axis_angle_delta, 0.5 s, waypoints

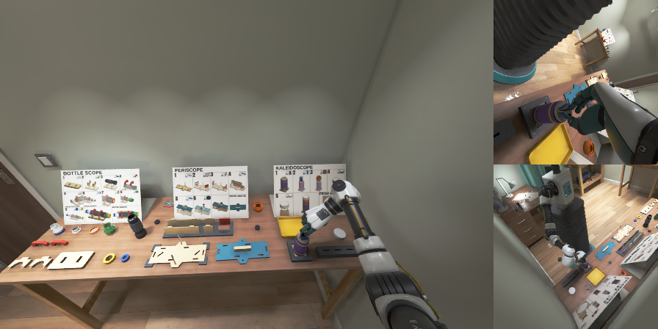R 470 -353 957, 29 19 -94, -39 92 6, 12, tips 15 34 124, 23 60 125, 6 61 125, -10 42 57, -22 41 52. Base. Camera 80 -21 1572, 83 -15 -54, -18 -98 0

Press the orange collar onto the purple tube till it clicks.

position: 0.0 0.0 2.4; gripper: 1.4; thumb: 0.0 -0.1 0.0; index: 0.1 0.1 0.0; middle: 0.0 0.1 0.0; ring: 0.0 -0.1 0.8; little: 0.0 -0.1 0.6
base: 0.0 0.0 0.0
